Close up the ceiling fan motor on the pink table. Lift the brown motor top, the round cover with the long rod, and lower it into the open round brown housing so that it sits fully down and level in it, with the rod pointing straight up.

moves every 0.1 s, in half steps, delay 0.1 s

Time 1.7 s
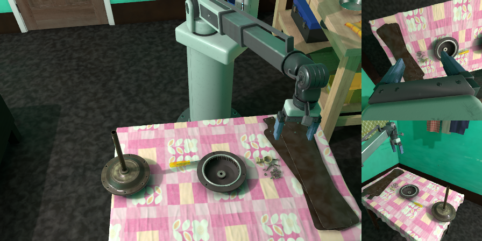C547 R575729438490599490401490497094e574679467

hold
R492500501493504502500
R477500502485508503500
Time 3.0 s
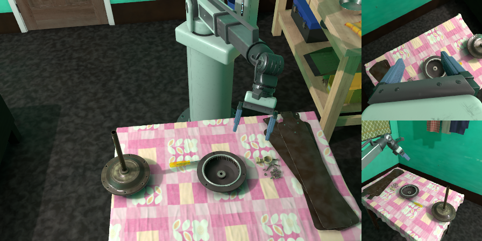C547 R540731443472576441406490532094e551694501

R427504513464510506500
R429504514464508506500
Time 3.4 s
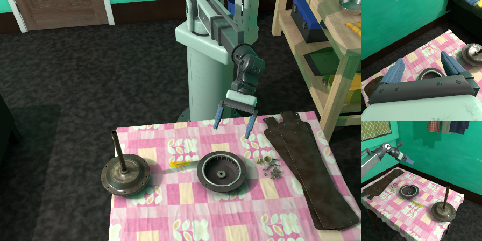C547 R524732446465556425408496540094e540705514

R432504517468504507500
R430500515468502507500
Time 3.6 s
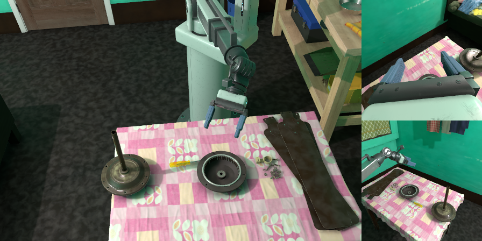C547 R516732448463546419409499542094e535711519

R430500515471500507500
R430500515471498507500
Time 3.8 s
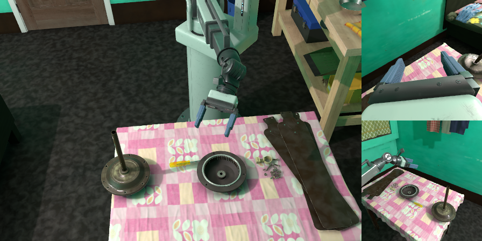C547 R508732450462535415409501542094e528716523

R430502515472496508500
R428504518474494507500
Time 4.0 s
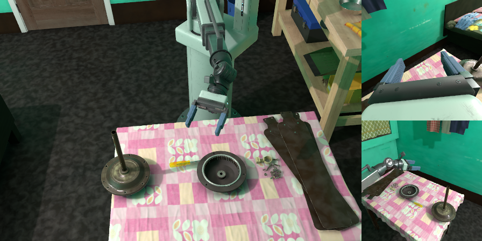C547 R501732451462525411408503540094e521722527

R431502518476492507500
R431500518479492506500
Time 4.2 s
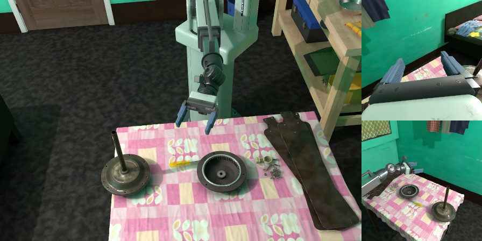C547 R493732453464516408407504537094e514727531

R431502518481492508500
R434504518482490506500
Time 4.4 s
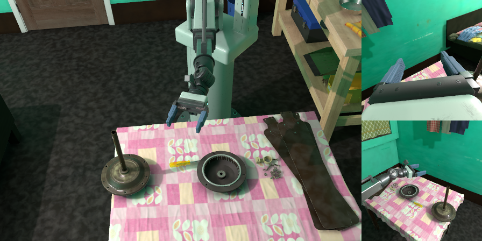C547 R485733455467508406406504533094e506731534

R434506518485488506500
R434508521488488505500
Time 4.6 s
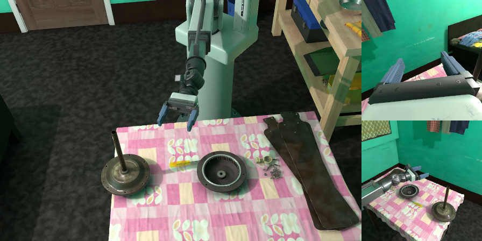C547 R478733457472501404404504528094e497735537

R434506521489488504500
R435508519491488505500
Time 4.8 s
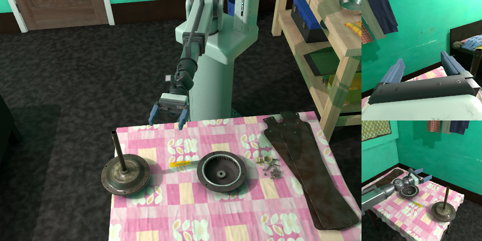C547 R471734460476497403403504523094e489737540

R432508519493486505500
R432506519496486505500
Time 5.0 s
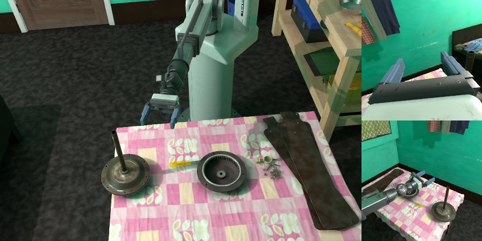C547 R463735462482494402402502518094e480740542

R432508519497486503500
R432508519499488502500
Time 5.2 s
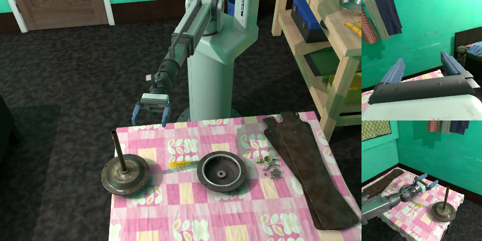C547 R455736464488492401401501512094e471741544

R434508518502488501500
R432508519503488503500
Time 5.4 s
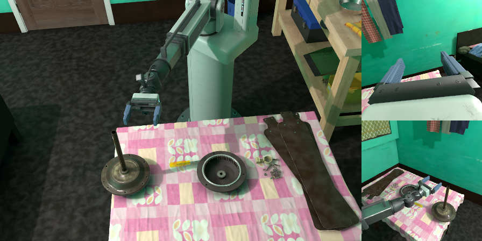C547 R448737466492493401400501508094e463742546

R435510519503488503500
R438510516504488501500
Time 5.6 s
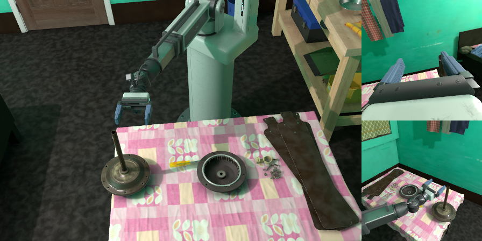C547 R441738468497494400400499503094e454742548

R443510516506488499500
R450508513506488499500
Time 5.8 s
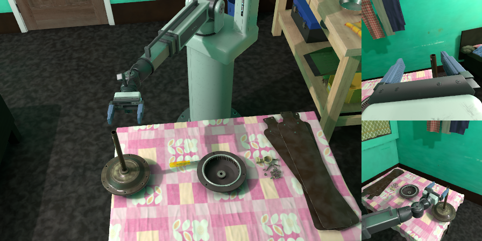C547 R434739470502496400400500498094e446742549

R466504510506488499500
R474502510506488499500
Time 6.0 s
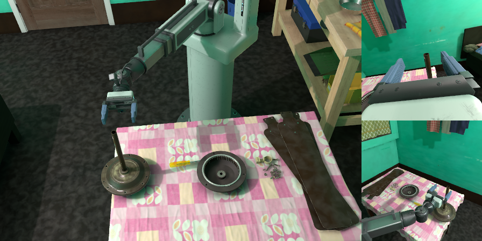C547 R430740471507498400400500493094e440741550

R485502506504492501500
hold
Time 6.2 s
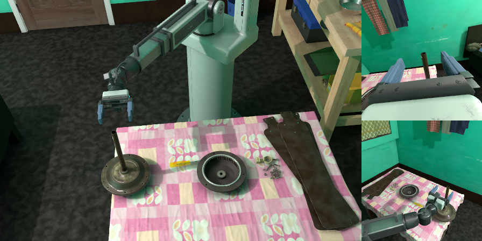C547 R428740472510500401401500490094e436741550

hold
R500500497500498500461
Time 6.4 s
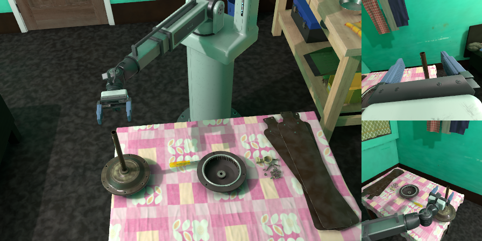C547 R428740472510500401401500490094e436740550

R501502486500490500500
R504504470500482500500
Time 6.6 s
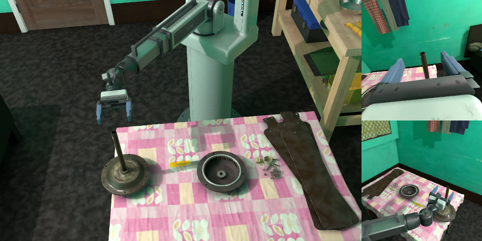C547 R428740471514500401401500486094e434741548

R505508453501474498500
R507510441503468500500
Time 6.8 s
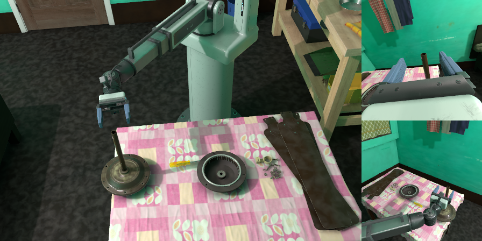C547 R429741466523501403403500477077e430741543

R511510439502466501500
R514508445500464500500
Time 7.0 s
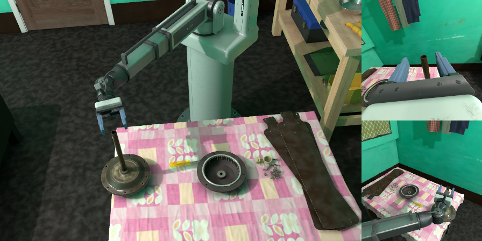C547 R430742459535501406406500465059e424742534

R518506456498464499500
R519504467500466500500
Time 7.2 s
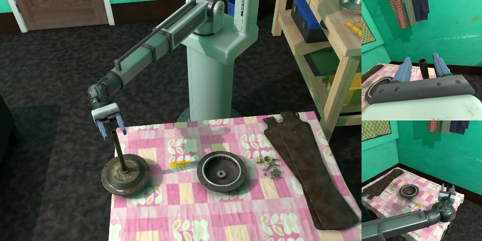C547 R432743454548501412412500452055e418743525

R521500478500470500500
R517498486500474500500
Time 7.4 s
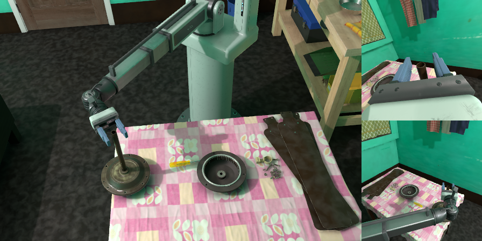C547 R434743451558501418418500442055e415743519

hold
R501500498500496500500
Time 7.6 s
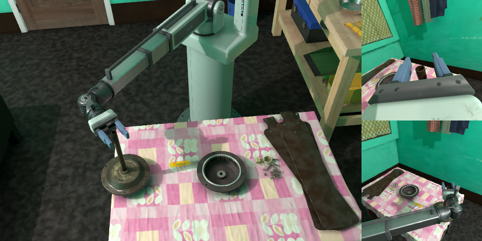C547 R435743450563501422422500437055e413742516

hold
hold
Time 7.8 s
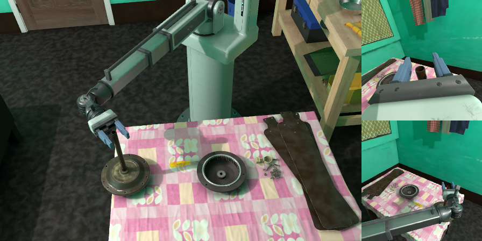C547 R435743450563501422422500437055e413743516

R500500500500500500460
R500500500500500500460
R500500500500500500460
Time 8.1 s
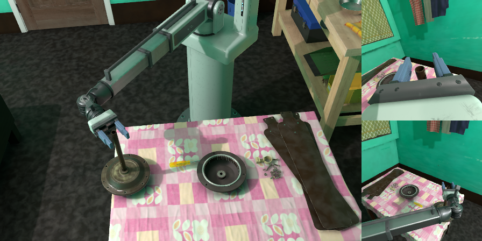C547 R435743450563501422422500437054e413743516

R500500500500500500460
R500500500500500500460
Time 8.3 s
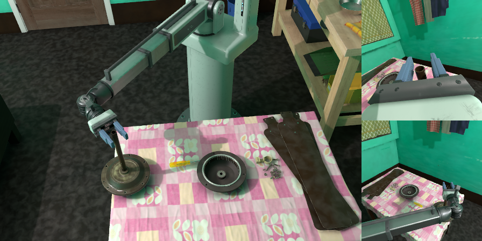C547 R435743450563501422422500437035e413743516

R500500500500500500464
hold
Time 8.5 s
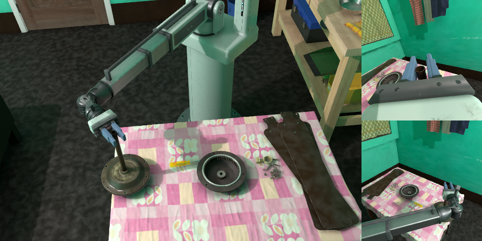C547 R435743450563501422422500437022e413743516

hold
hold
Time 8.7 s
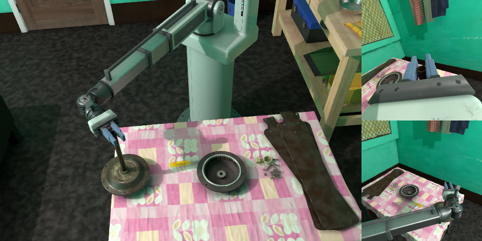C547 R435743450563501422422500437022e413743516

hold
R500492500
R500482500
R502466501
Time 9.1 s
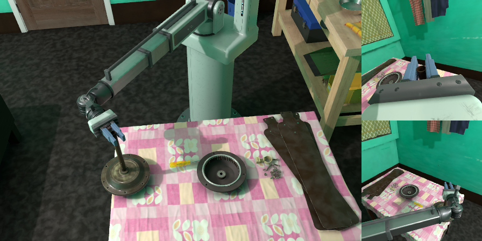C547 R435742450563501422422500437021e413742516

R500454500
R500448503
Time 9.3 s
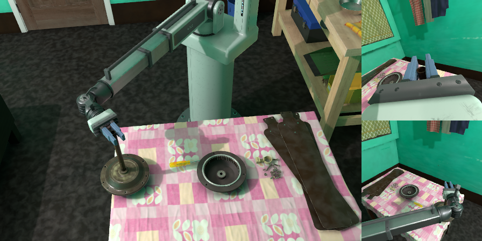C547 R435739450563501422422500437021e413739516

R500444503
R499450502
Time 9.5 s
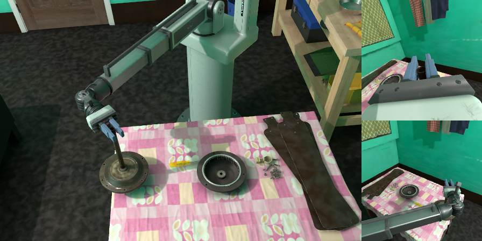C547 R435734451563501422422500437021e413734516

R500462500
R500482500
